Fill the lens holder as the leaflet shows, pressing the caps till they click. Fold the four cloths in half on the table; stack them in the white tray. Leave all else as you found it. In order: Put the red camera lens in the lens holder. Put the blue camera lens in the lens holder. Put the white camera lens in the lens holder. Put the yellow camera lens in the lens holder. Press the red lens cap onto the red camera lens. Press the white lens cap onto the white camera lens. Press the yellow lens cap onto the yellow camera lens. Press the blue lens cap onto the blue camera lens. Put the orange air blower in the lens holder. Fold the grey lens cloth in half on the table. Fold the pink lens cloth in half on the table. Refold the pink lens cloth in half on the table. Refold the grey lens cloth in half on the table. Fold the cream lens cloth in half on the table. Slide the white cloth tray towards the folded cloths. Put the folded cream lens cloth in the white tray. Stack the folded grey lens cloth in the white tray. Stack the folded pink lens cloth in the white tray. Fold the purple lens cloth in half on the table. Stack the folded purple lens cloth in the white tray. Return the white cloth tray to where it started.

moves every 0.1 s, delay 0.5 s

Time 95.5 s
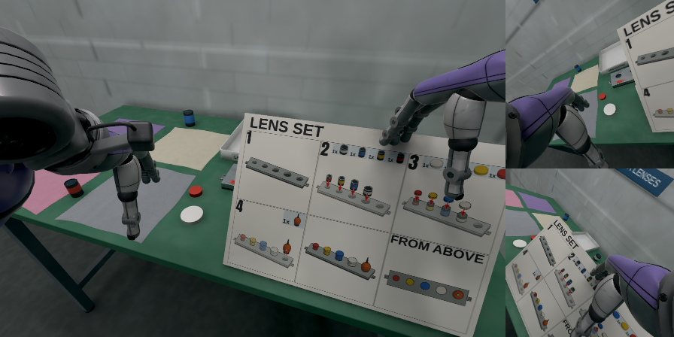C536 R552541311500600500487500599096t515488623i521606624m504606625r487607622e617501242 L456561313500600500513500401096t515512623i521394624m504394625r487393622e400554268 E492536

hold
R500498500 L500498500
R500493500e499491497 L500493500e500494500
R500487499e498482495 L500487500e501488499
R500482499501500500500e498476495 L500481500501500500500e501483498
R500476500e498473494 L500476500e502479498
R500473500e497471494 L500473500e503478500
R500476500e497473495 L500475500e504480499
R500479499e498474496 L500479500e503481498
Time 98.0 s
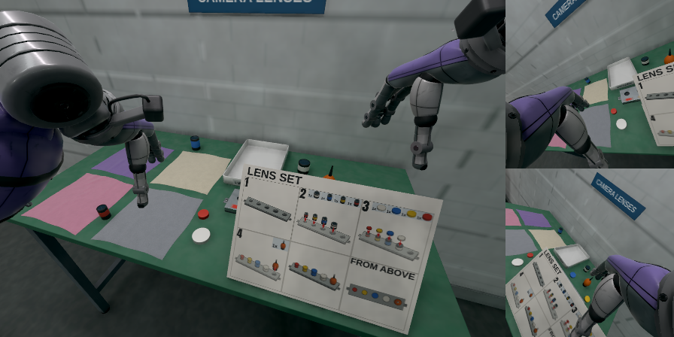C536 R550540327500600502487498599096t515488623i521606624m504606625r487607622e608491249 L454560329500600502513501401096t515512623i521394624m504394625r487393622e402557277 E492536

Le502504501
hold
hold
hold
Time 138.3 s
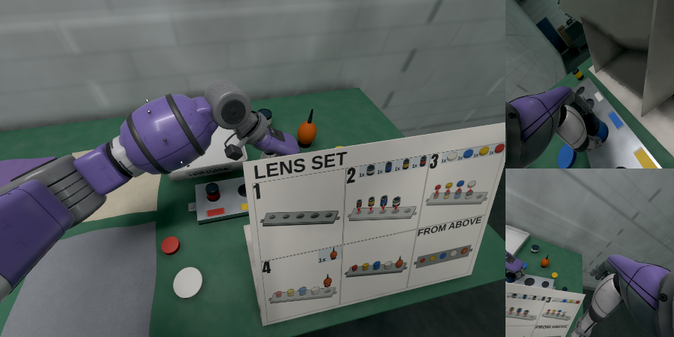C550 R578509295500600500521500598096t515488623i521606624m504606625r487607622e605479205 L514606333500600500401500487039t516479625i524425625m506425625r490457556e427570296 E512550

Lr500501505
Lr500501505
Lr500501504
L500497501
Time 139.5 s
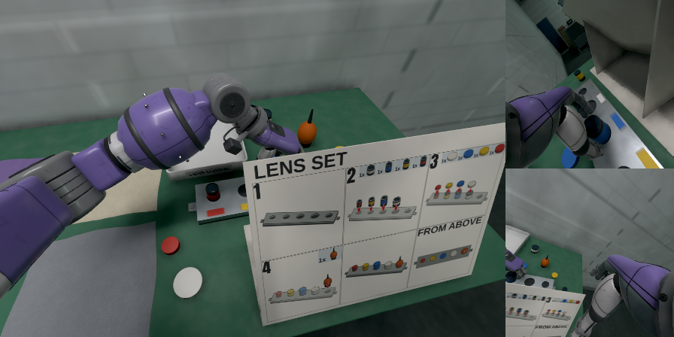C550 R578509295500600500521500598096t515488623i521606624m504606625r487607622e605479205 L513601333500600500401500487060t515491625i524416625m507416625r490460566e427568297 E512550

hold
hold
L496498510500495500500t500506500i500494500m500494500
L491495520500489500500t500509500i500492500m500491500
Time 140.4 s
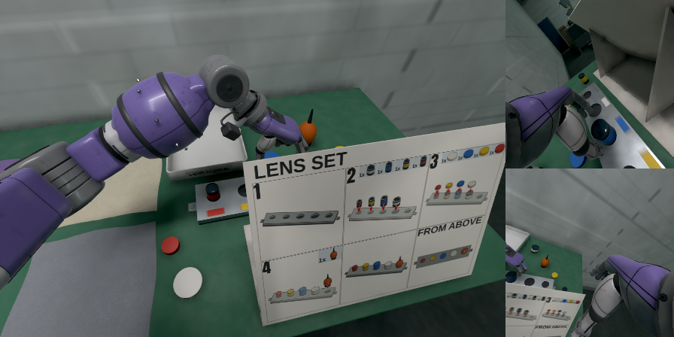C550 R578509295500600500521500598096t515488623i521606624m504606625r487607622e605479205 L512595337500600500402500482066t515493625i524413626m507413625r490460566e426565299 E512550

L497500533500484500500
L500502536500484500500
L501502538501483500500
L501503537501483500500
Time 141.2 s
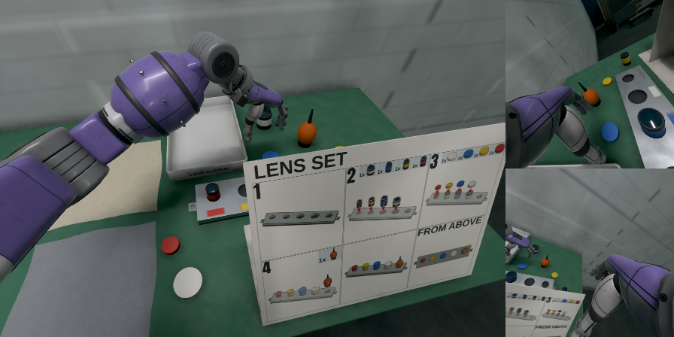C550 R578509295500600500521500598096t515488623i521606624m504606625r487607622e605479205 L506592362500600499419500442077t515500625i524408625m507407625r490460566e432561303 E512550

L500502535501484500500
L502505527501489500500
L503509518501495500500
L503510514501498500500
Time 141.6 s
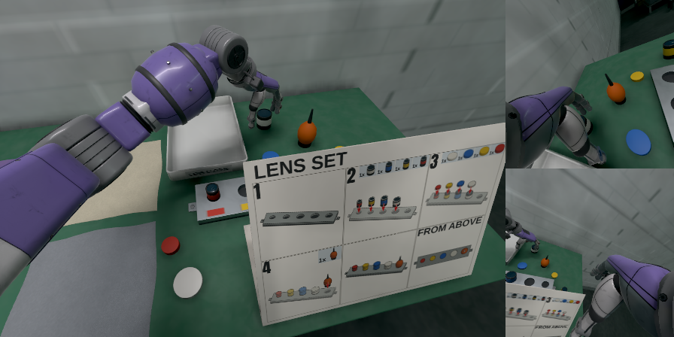C550 R578509295500600500521500598096t515488623i521606624m504606625r487607622e605479205 L506594378500600499436499423077t515500625i524408625m507407625r490460566e443558306 E512550

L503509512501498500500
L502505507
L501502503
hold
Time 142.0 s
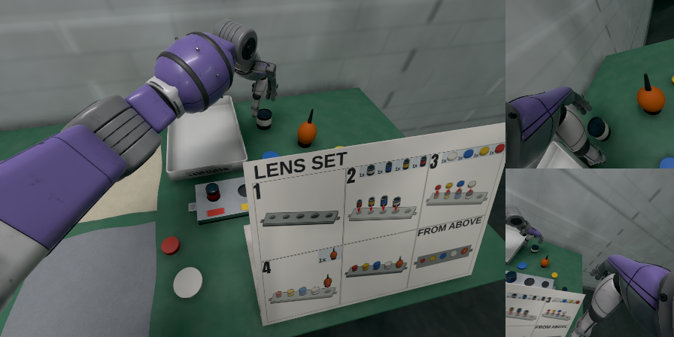C550 R578509295500600500521500598096t515488623i521606624m504606625r487607622e605479205 L506596391500600499452499412077t515500625i524408625m507407625r490460566e454552309 E512550

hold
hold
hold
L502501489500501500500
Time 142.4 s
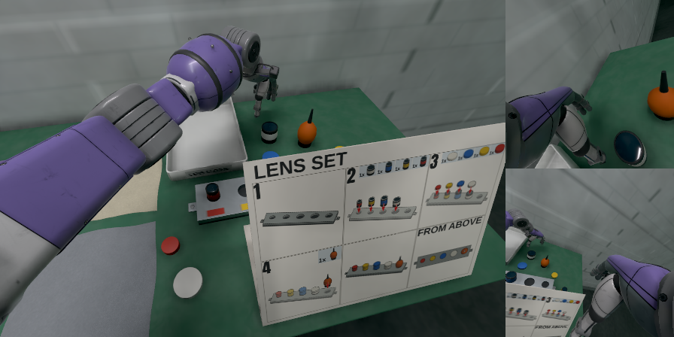C550 R578509295500600500521500598096t515488623i521606624m504606625r487607622e605479205 L507598395500600499454500411077t515500625i524408625m507407625r490460566e459550309 E512550

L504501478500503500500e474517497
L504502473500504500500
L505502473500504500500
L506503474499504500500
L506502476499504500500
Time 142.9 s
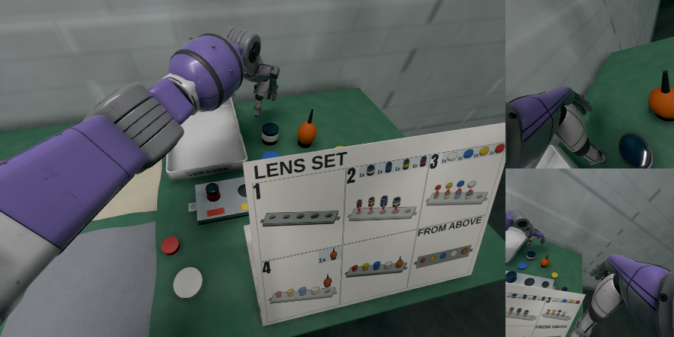C550 R578509295500600500521500598096t515488623i521606624m504606625r487607622e605479205 L507598394500600500454500411077t515500625i524408625m507407625r490460566e457552309 E512550

L504501485
hold
hold
hold
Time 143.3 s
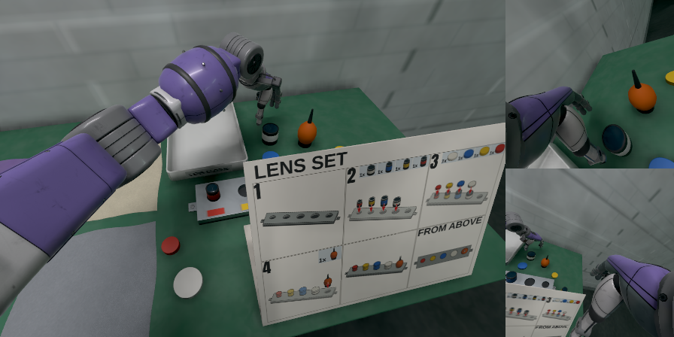C550 R578509295500600500521500598096t515488623i521606624m504606625r487607622e605479205 L510599382500600500448500414077t515500625i524408625m507407625r490460566e447559306 E512550

hold
L500506500
L500512500
L500515500
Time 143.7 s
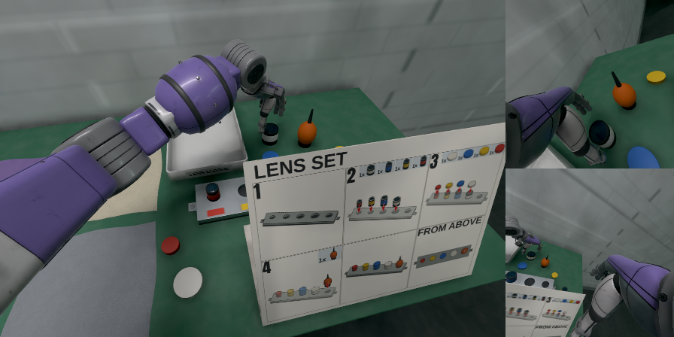C550 R578509295500600500521500598096t515488623i521606624m504606625r487607622e605479205 L511600378500600500447500415077t515500625i524408625m507407625r490460566e445561305 E512550

L500515500
L500514499
L500512499
L500508499
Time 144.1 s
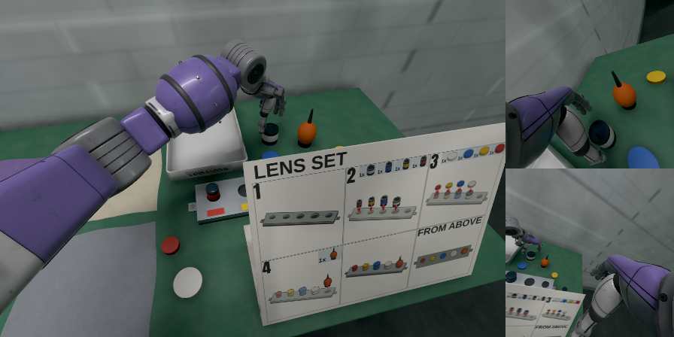C550 R578509295500600500521500598096t515488623i521606624m504606625r487607622e605479205 L511601378500600500447500416077t515500625i524408625m507407625r490460566e445562305 E512550

hold
L500500500
hold
Lt500499500i500502500m500503500
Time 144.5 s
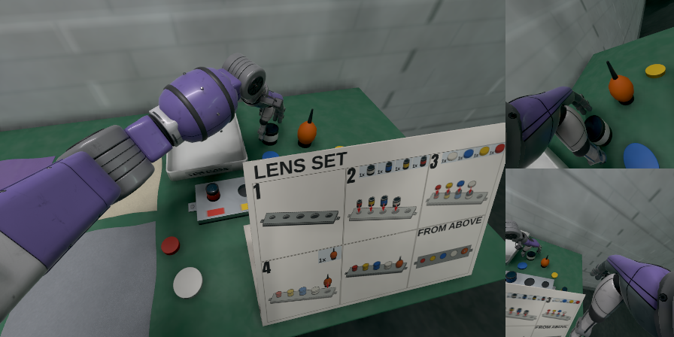C550 R578509295500600500521500598096t515488623i521606624m504606625r487607622e605479205 L511607378500600500446500416077t515500625i524408625m507407625r490460566e446564304 E512550

Lt500497500i500505500m500505500
hold
Lt500497500i500505500m500505500
Lt500497500i500505500m500505500
Lt500497500i500505500m500505500
Lt500497500i500505500m500505500
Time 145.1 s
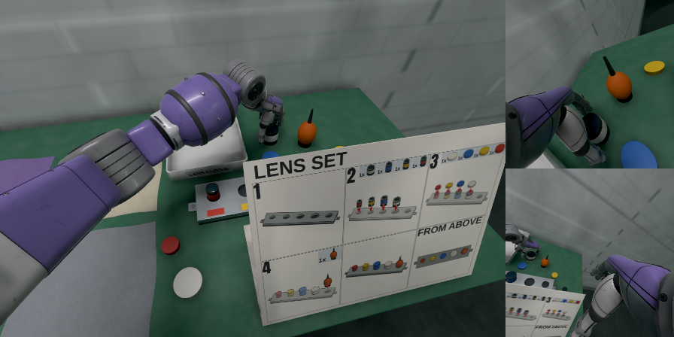C550 R578509295500600500521500598096t515488623i521606624m504606625r487607622e605479205 L511609377500600500446500416074t515499625i524410625m506409625r490460566e446564304 E512550

Lt500497500i500505500m500505500
Lt500497500i500505500m500505500
Lt500497500i500505500m500505500
Lt500496500i500505500m500505500
Li500501500m500505500
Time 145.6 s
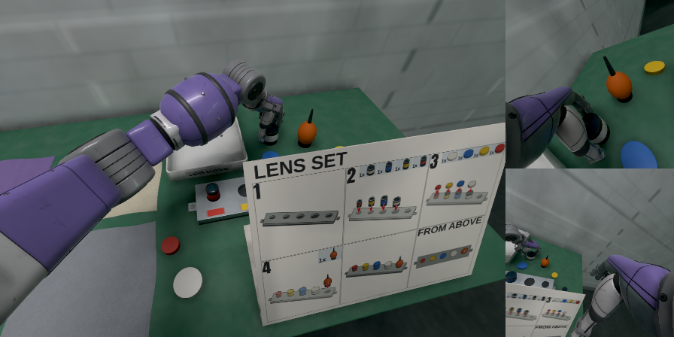C550 R578509295500600500521500598096t515488623i521606624m504606625r487607622e605479205 L511609378500600500447500416063t515495625i524417625m506416625r490460566e446564304 E512550

Lt500496500i500499500m500505500
Lt500496500m500499500
Lt500496500m500499500
L500500500t500495500
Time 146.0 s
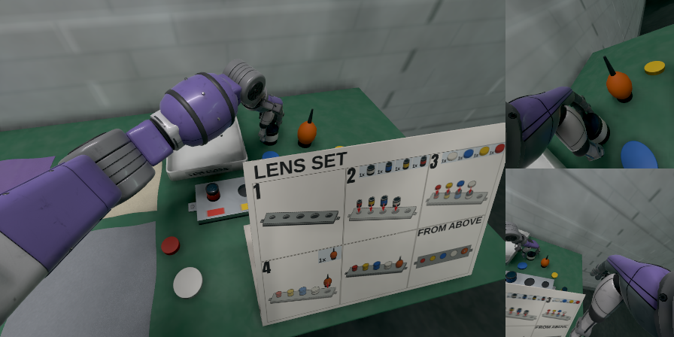C550 R578509295500600500521500598096t515488623i521606624m504606625r487607622e605479205 L511609378500600500447500416053t515491625i524423626m506423625r490460566e446564304 E512550

Lt500495500
Lt500495500
Lt500498500i500501500m500501500
Lt500492499i499504500m500505499r500500499
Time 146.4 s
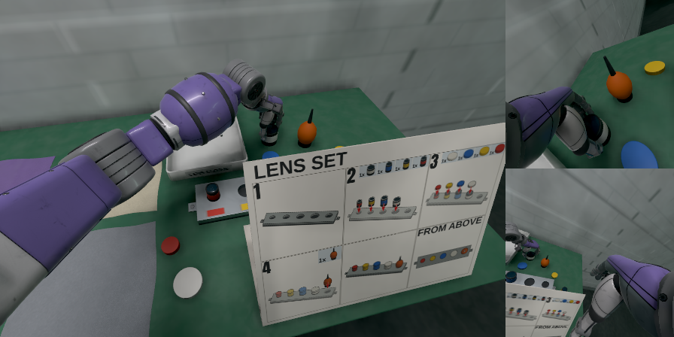C550 R578509295500600500521500598096t515488623i521606624m504606625r487607622e605479205 L511609378500600500447500416046t515484625i524422626m506424626r490460566e446564304 E512550

Lt501486497i499508499m500508498r500500497
Lt501482496i499508498m500509497
Lr500500497
Lt501482497i499509499m499510498r500500497
hold
Lr500500497
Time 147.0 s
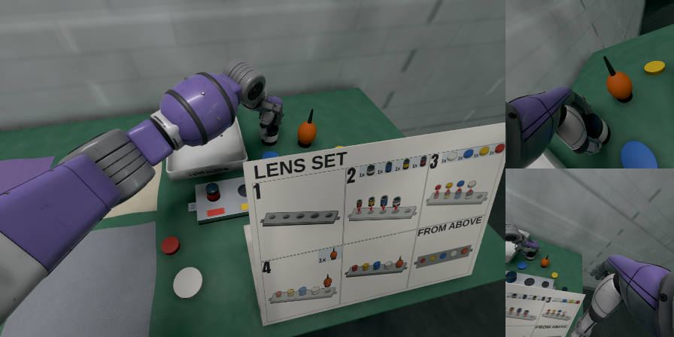C550 R578509295500600500521500598096t515488623i521606624m504606625r487607622e605479205 L511609378500600500446500416042t515482625i523424626m506425625r490460565e446564304 E512550

hold
L500499500m500510497r500499497
L499495500
L498490500
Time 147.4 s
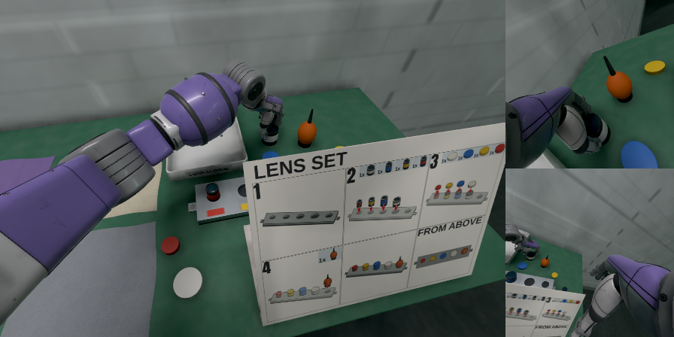C550 R578509295500600500521500598096t515488623i521606624m504606625r487607622e605479205 L511609378500600500446500416041t515481624i523425625m506425625r490460561e446564304 E512550

L498488500t501482496r500499498
L499488499
L499488499
L499488498500501500500
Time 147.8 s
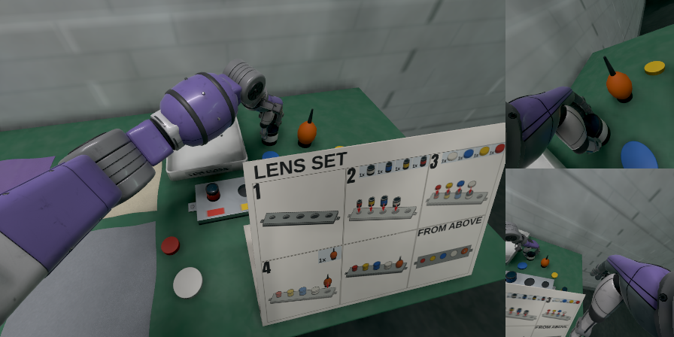C550 R578509295500600500521500598096t515488623i521606624m504606625r487607622e605479205 L511608378500600500446500416041t515481625i523425626m506426626r490459558e446564304 E512550

L500491491500507500500
L501493484500513500500
L501495481500515500500
L501495482499515500500
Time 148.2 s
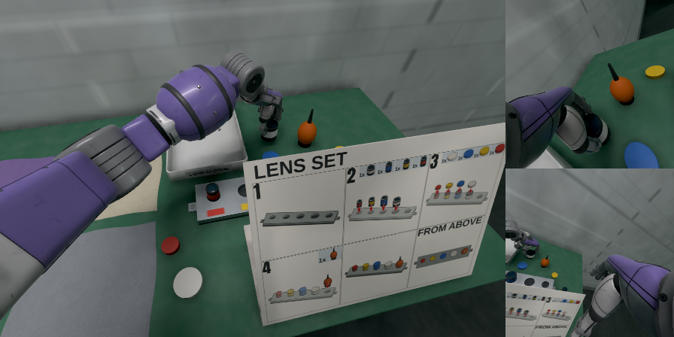C550 R578509295500600500521500598096t515488623i521606624m504606625r487607622e605479205 L510603377500600500447500415041t515481625i523425626m506426625r490458556e444563304 E512550

L502495481499516500500e488498500
L502494481500516500500e489497500
L502495482500516500500
L503496483499516500500
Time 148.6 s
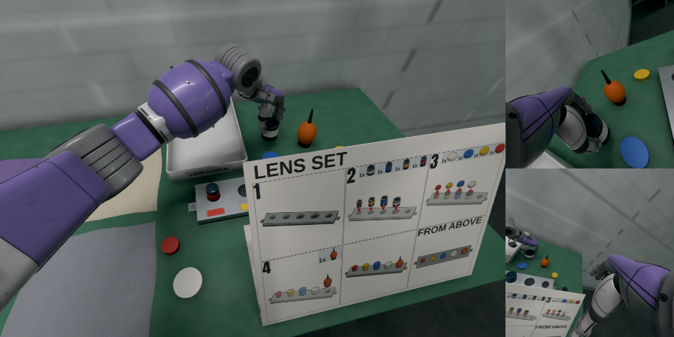C550 R578509295500600500521500598096t515488623i521606624m504606625r487607622e605479205 L510600372500600500434500425041t515481624i523425626m506426625r490458556e440563304 E512550

L509498484499516500500
L516499486500516500500
L519500488500516500500
L520500488499516500500
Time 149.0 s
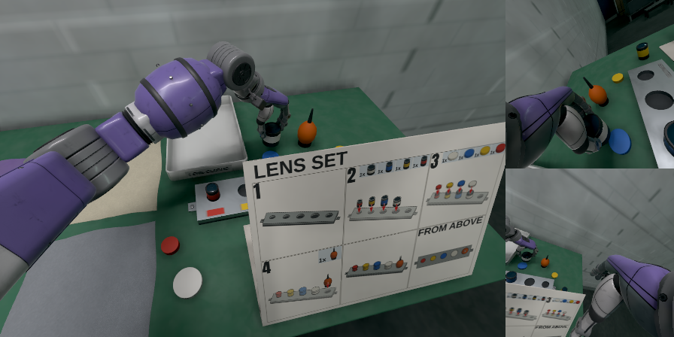C550 R578509295500600500521500598096t515488623i521606624m504606625r487607622e605479205 L511598364500600500418500442041t515481624i523425626m506426625r490458556e436562303 E512550

L520499489499516500500
L519499489500516500500
L518499489500516500500
L518500488500515499500
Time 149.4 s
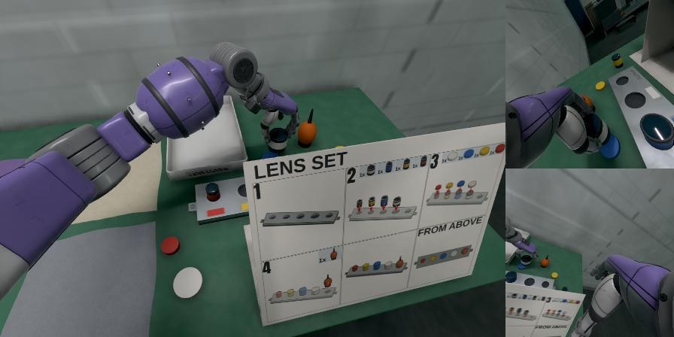C550 R578509295500600500521500598096t515488623i521606624m504606625r487607622e605479205 L517597358500600500407500464041t515481624i523425626m506426625r490458556e438562304 E512550

L515501486500512500500t500482496r500499500
L511501485500507500500
L509501483500505500500
L508502482500504500500
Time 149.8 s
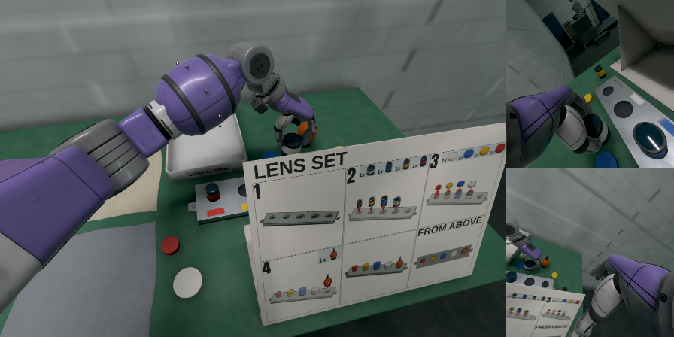C550 R578509295500600500521500598096t515488623i521606624m504606625r487607622e605479205 L525597353500600500401499487041t515481624i523425626m506426625r490458556e446561305 E512550

L509502482500505500500
L509502484500504500500
L507503488
L504505492499501500500
